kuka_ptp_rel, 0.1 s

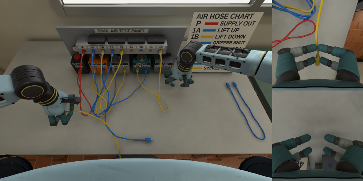R joints 79 42 -104 86 83 -68 -43, 501 -210 30, 0 0 -100, 0 100 0, 28, tips 19 -22 109, 19 22 109, -19 22 109, -19 -22 109. L joints 49 83 -68 139 72 -81 56, 311 269 111, 0 -1 -100, -100 0 0, 0, tips 19 7 108, 19 -8 107, -19 -11 107, -19 12 107. Torso joints 750. Base. Head 0 60. Camera 120 1 614, 50 0 -86, 0 -100 0

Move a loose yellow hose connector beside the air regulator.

R: GRIP(28.3)
